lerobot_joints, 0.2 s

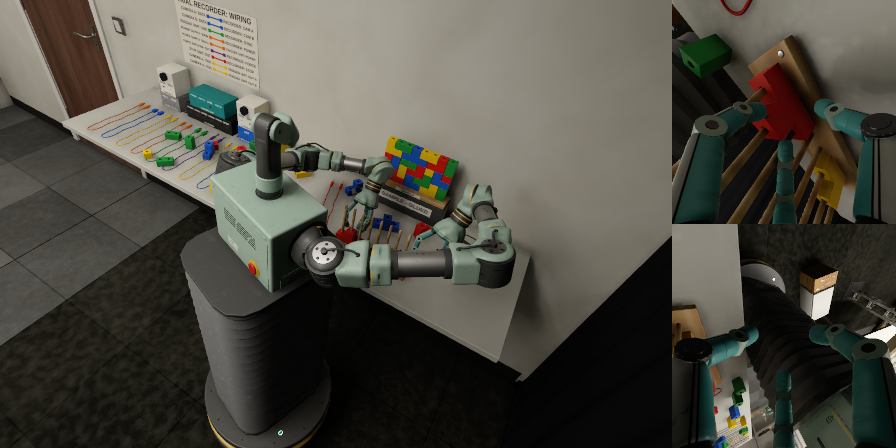R joints 111 50 -114 97 -99 130 4, 382 -302 230, -55 6 -83, -83 11 55, 60, tips 0 -38 147, 33 19 147, -33 19 147. L joints 70 16 -75 73 -124 131 28, 435 38 76, -58 -16 -80, 77 22 -60, 53, tips 0 43 146, 27 -13 148, -27 -13 149. Torso joints 408. Base. Camera -382 -625 1069, 53 50 -69, 75 -66 10
{"right_j1.pos": 111.4, "right_j2.pos": 50.3, "right_j3.pos": -113.8, "right_j4.pos": 96.5, "right_j5.pos": -99.2, "right_j6.pos": 130.1, "right_j7.pos": 3.8, "right_grip.pos": 42, "right_thumb_x.pos": 0.0, "right_thumb_y.pos": -38.1, "right_thumb_z.pos": 146.6, "right_index_x.pos": 32.6, "right_index_y.pos": 18.9, "right_index_z.pos": 146.6, "right_middle_x.pos": -33.3, "right_middle_y.pos": 18.6, "right_middle_z.pos": 146.7, "left_j1.pos": 69.8, "left_j2.pos": 15.7, "left_j3.pos": -75.0, "left_j4.pos": 72.7, "left_j5.pos": -123.5, "left_j6.pos": 130.9, "left_j7.pos": 27.5, "left_grip.pos": 37, "left_thumb_x.pos": 0.0, "left_thumb_y.pos": 43.2, "left_thumb_z.pos": 146.4, "left_index_x.pos": 26.7, "left_index_y.pos": -13.5, "left_index_z.pos": 148.3, "left_middle_x.pos": -26.8, "left_middle_y.pos": -13.2, "left_middle_z.pos": 148.5, "t1.pos": 408.4, "forward.pos": 0.0, "left.pos": 0.0, "turn_left.pos": 0.0}

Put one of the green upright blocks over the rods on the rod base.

{"right_j1.pos": 102.2, "right_j2.pos": 49.5, "right_j3.pos": -101.7, "right_j4.pos": 106.7, "right_j5.pos": -93.2, "right_j6.pos": 116.6, "right_j7.pos": 33.5, "right_grip.pos": 42, "right_thumb_x.pos": 0.0, "right_thumb_y.pos": -38.7, "right_thumb_z.pos": 146.5, "right_index_x.pos": 32.5, "right_index_y.pos": 18.9, "right_index_z.pos": 146.6, "right_middle_x.pos": -33.3, "right_middle_y.pos": 18.7, "right_middle_z.pos": 147.2, "left_j1.pos": 74.6, "left_j2.pos": 16.3, "left_j3.pos": -74.7, "left_j4.pos": 74.2, "left_j5.pos": -121.4, "left_j6.pos": 134.7, "left_j7.pos": 27.9, "left_grip.pos": 47, "left_thumb_x.pos": 0.0, "left_thumb_y.pos": 44.2, "left_thumb_z.pos": 146.4, "left_index_x.pos": 35.0, "left_index_y.pos": -19.2, "left_index_z.pos": 146.9, "left_middle_x.pos": -33.8, "left_middle_y.pos": -19.2, "left_middle_z.pos": 146.5, "t1.pos": 408.5, "forward.pos": 0.0, "left.pos": -0.1, "turn_left.pos": 0.0}
